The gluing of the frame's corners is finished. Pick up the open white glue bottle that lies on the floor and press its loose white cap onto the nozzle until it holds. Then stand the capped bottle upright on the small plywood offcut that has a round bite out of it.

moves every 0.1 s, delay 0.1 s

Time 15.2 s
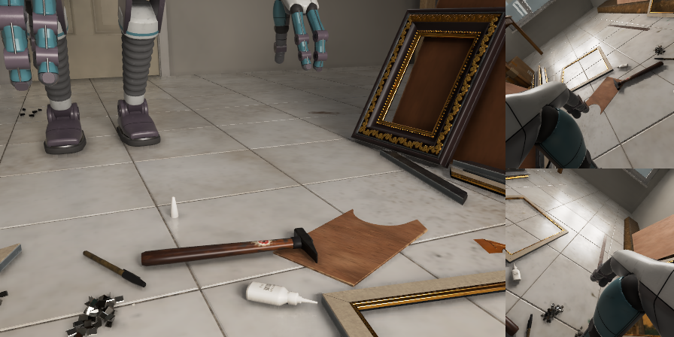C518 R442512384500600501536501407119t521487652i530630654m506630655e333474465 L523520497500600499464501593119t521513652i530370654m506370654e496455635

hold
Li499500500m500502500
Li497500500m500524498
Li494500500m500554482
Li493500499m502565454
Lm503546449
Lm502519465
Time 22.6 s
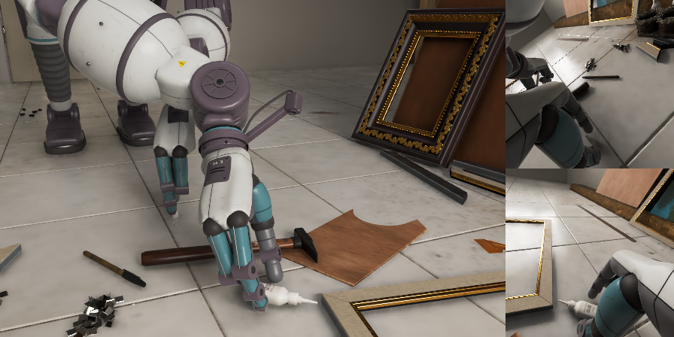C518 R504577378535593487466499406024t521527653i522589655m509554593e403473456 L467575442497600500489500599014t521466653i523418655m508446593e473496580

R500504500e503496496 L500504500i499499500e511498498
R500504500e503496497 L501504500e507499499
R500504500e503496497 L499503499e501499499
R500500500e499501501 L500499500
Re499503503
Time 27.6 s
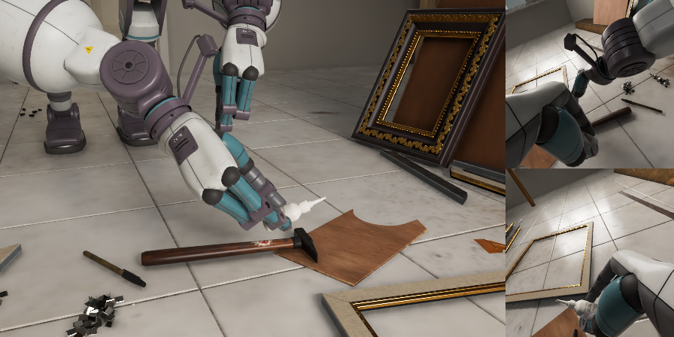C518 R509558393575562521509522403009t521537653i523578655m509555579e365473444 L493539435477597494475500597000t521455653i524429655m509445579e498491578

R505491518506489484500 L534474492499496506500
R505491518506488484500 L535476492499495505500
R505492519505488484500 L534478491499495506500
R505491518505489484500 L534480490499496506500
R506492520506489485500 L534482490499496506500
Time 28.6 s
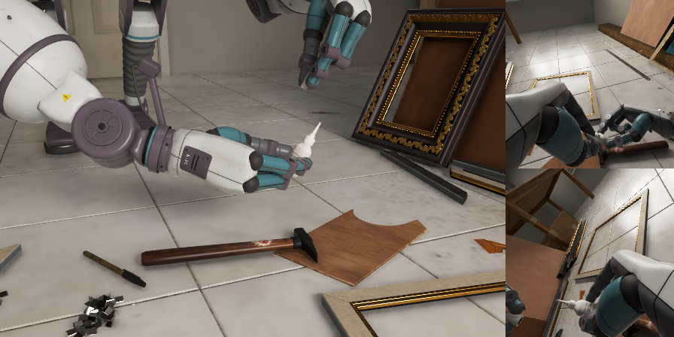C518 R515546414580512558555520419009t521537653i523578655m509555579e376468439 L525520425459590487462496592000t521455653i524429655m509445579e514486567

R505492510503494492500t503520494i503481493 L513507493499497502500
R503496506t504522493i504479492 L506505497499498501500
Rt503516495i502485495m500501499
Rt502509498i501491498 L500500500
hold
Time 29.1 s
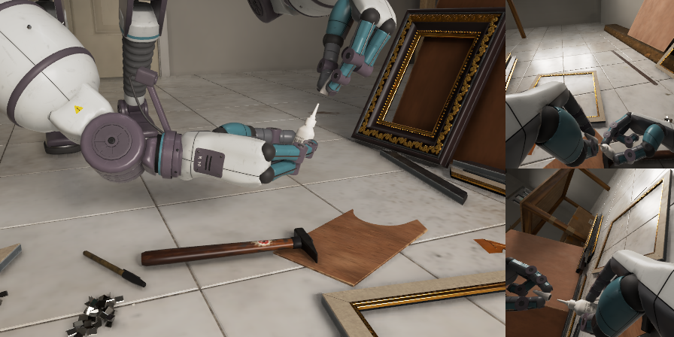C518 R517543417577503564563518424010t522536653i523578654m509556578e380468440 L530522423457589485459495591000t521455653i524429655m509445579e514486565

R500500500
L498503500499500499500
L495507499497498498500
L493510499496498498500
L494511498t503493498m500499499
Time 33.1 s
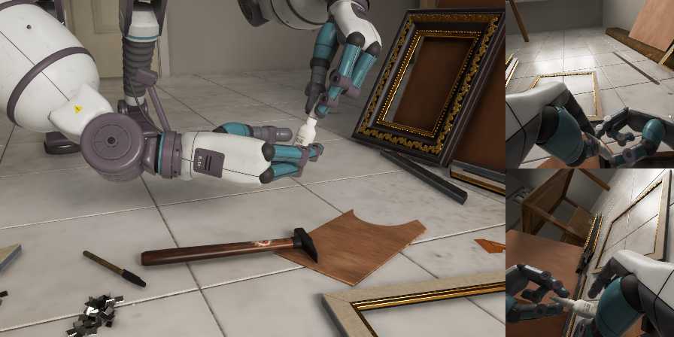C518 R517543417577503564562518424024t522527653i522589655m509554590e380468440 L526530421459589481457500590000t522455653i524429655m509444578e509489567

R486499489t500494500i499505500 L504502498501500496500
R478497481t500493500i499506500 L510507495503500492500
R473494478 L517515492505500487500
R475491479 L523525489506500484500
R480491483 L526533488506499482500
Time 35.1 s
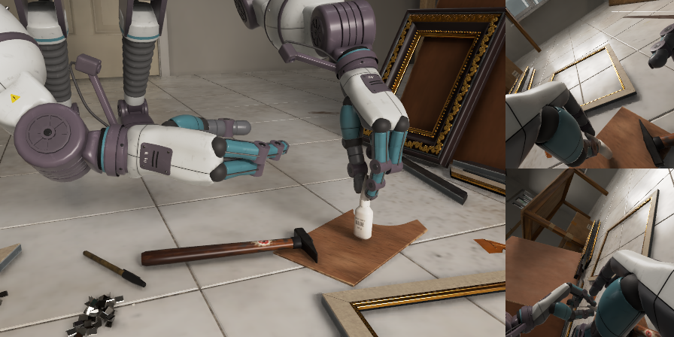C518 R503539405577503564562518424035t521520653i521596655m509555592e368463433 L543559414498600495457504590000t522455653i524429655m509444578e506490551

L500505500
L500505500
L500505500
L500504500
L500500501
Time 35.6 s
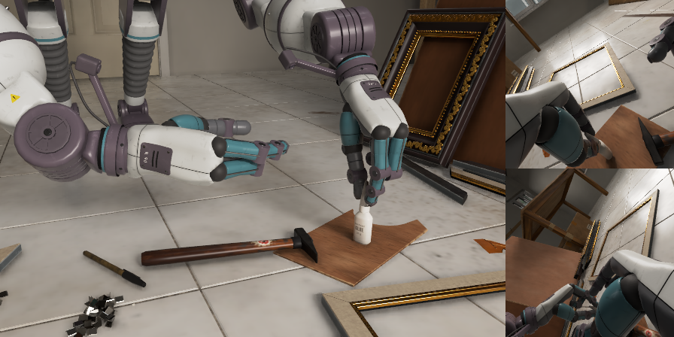C518 R503538405577503564563518424035t521520653i521596655m509555592e368463433 L543561414498600494457504590000t522455653i524429655m509444578e506490551

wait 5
Lt501496499i501504499
Lt500499500i500501500
Lt500501500i500499500
hold
Lt500501500i500499500
Lt500501500
Lt500504500i499496500
Lt500505500
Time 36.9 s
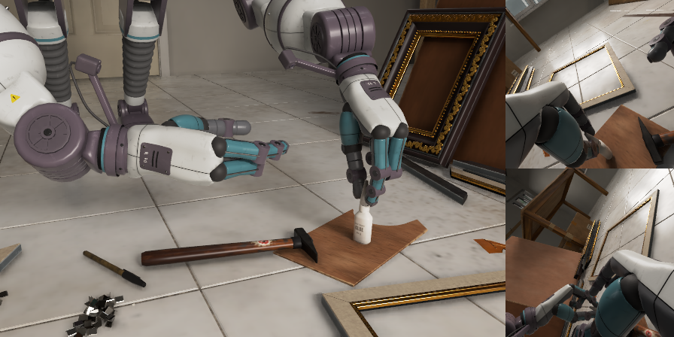C518 R503539405577503564562518424035t521520653i521596655m509555592e368463433 L543561414498600495457504590002t521457653i524427655m509444578e506490551

Lt500503500m500500502
Li500498500m500500505
L500497500t500502500i500497500m500501507
L500488500t500505500i499494500m500502509
L500478501t500509500i499492500m500501505
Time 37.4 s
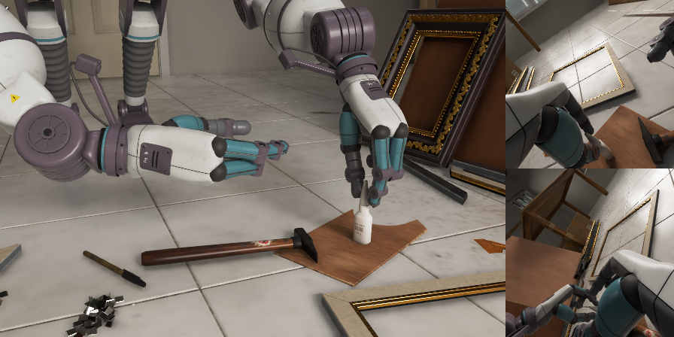C518 R503539405577503564562518424035t521520653i521596655m509555592e368463433 L543560414498600495457504590009t521462653i524422655m509445584e506490552

L499467502t500509500i499491500m500499504
L496462506i499494500m500500503
L493461511m500500503
L491468516m500500502
L491478516501500500500t500501500m500500502
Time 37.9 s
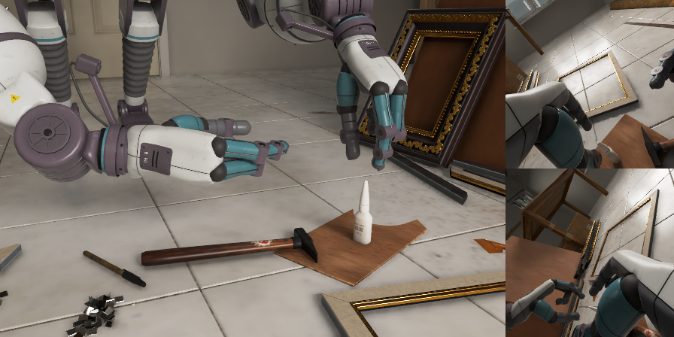C518 R503538405577503564563518424035t521520653i521596655m509555592e368463433 L541543418499600494457505590023t521471653i522412655m509445591e508489558

L493487512
L496495506
hold
hold
hold
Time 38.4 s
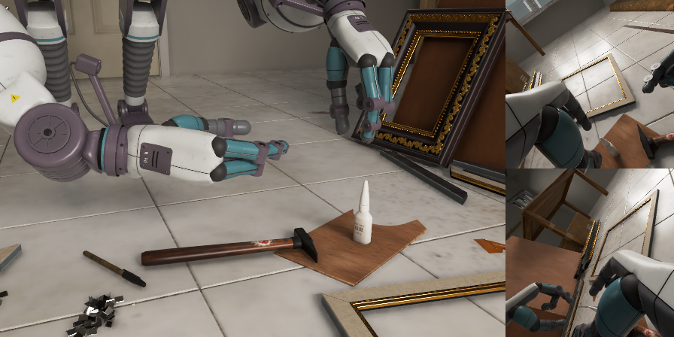C518 R503539405577503564563518424035t521520653i521596655m509555592e368463433 L539538422499600495457504590023t521472653i522412655m509445593e508489561

hold
hold
hold
hold
hold
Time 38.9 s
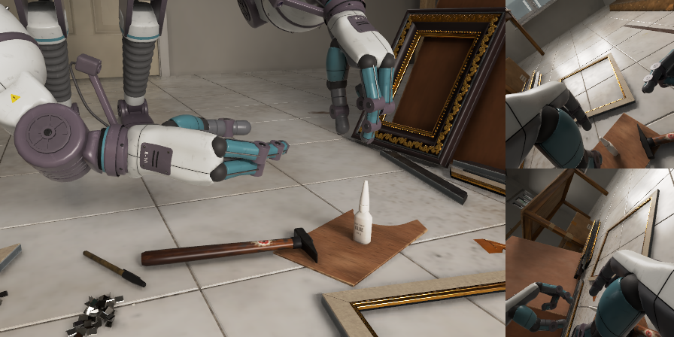C518 R503539405577503564563518424035t521520653i521596655m509555592e368463433 L539538422499600495457504590023t521472653i522412655m509445593e508489561

hold
hold
hold
hold
hold
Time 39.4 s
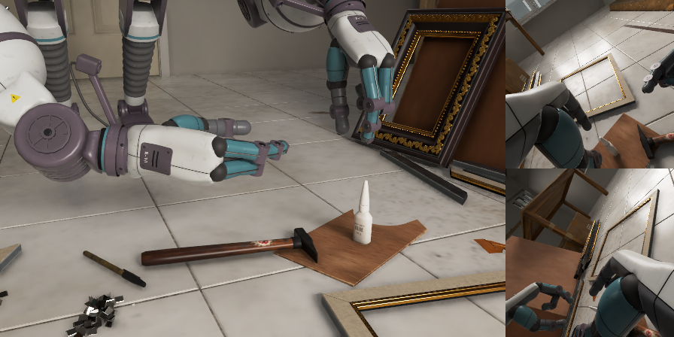C518 R503539405577503564563518424035t521520653i521596655m509555592e368463433 L539538422499600495457504590023t521472653i522412655m509445593e508489561

done
